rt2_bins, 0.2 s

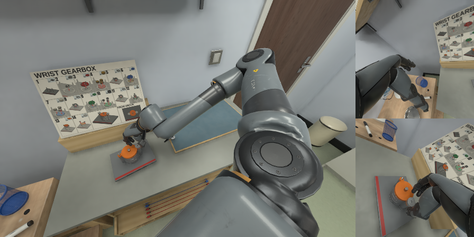R 486 -101 109, 1 0 -100, 82 57 1, 42, tips 17 17 123, 26 75 125, 6 76 125, -13 40 67. L 480 218 432, 0 0 -100, -92 -40 0, 96, tips 17 13 122, 29 -106 123, 6 -107 125, -18 -107 121. Base. Head -38 45. Camera 114 -50 597, 55 -44 -71, -62 -78 0

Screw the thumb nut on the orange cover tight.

0 128 128 122 126 129 128 149 128 128 128 128 127 128 128 127 128 128 128 128 128 128 128 128 128 128 0 128 128 128 128 128 128 128 128 128 128 128 128 128 128 128 128 128
